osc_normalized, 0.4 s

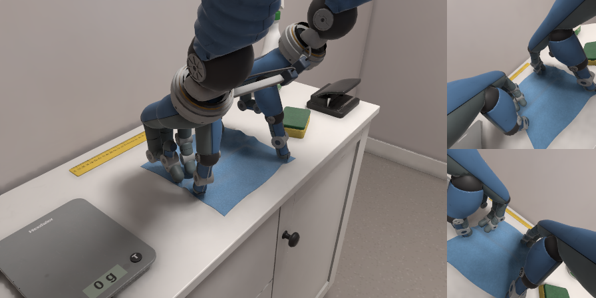R 768 -29 27, 0 0 -100, 99 10 0, 147, tips 26 -12 198, 42 161 200, 11 161 200, -18 65 106. L 767 151 27, -1 0 -100, -97 26 1, 31, tips 27 -48 198, 42 -106 199, 11 -103 200, -18 -65 101. Camera 341 564 472, 54 -64 -55, -77 -64 -1

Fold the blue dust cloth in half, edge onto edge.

[0.003, 0.004, 0.082, -0.003, -0.003, 0.014, -0.92, 0.000, 0.000, 0.000, 0.000, 0.000, 0.000, 0.000, 0.009, 0.000, 0.000, 0.000, 0.000, 0.007, 0.002, 0.077, 0.000, 0.000, 0.000, 0.48, -0.002, 0.035, 0.004, -0.001, -0.011, 0.006, 0.000, -0.031, 0.000, 0.000, 0.000, 0.034]
